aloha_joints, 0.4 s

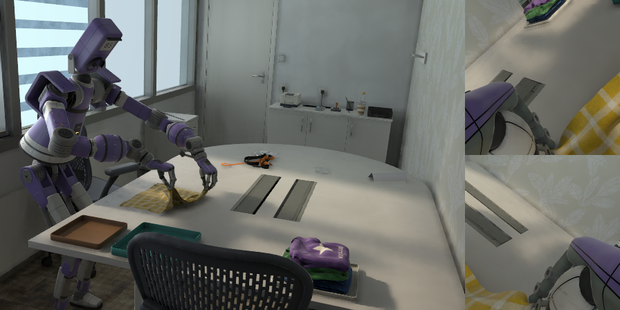R joints 79 47 -76 102 14 -50 68, 601 -147 126, 31 5 -95, 94 14 31, 0, tips 15 41 124, 23 50 126, 2 47 125, -12 47 122. L joints 84 22 -70 53 59 -38 5, 677 107 52, 5 -2 -100, -90 44 -5, 0, tips 15 -38 126, 21 -50 126, 3 -48 126, -12 -47 122. Torso joints 437. Base. Camera 1374 -1895 782, -27 93 -26, 95 29 6
[1.466, 0.384, -1.228, 0.930, 1.034, -0.666, 0.090, 0.00, 0.015, -0.038, 0.126, 0.021, -0.050, 0.126, 0.003, -0.048, 0.126, -0.012, -0.047, 0.122, 1.386, 0.812, -1.327, 1.779, 0.242, -0.873, 1.181, 0.00, 0.015, 0.041, 0.124, 0.023, 0.050, 0.126, 0.002, 0.047, 0.125, -0.012, 0.047, 0.122, 0.437, 0.000, 0.000, 0.000]

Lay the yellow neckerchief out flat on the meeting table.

[1.452, 0.443, -1.223, 1.035, 0.945, -0.680, 0.217, 0.00, 0.017, -0.059, 0.119, 0.020, -0.039, 0.121, 0.004, -0.044, 0.124, -0.012, -0.047, 0.122, 1.391, 0.811, -1.326, 1.777, 0.249, -0.874, 1.176, 0.00, 0.018, 0.064, 0.114, 0.020, 0.035, 0.120, 0.004, 0.041, 0.122, -0.012, 0.048, 0.122, 0.437, 0.000, 0.000, 0.000]
